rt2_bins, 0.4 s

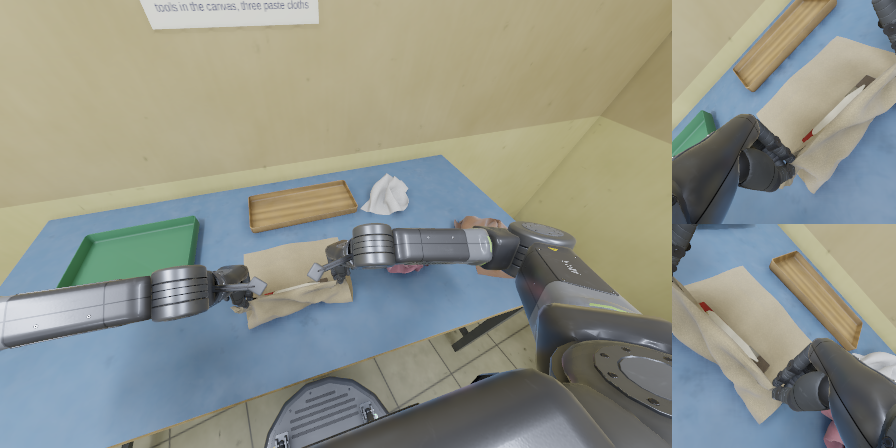R 360 -113 77, -14 0 -99, 97 21 -14, 0, tips 16 39 126, 21 52 126, 4 48 126, -12 47 122, -28 49 110. L 361 114 77, -14 -1 -99, -97 20 13, 0, tips 14 -38 125, 22 -50 126, 4 -46 125, -13 -47 122, -28 -49 109. Base. Camera 82 -22 601, 64 -19 -74, -27 -96 1

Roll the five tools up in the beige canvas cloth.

0 104 128 134 129 143 128 255 128 128 128 128 128 128 128 128 128 128 128 128 128 128 128 103 129 134 128 144 128 255 128 128 128 128 128 128 128 128 128 128 128 128 128 128 128 128 128 128
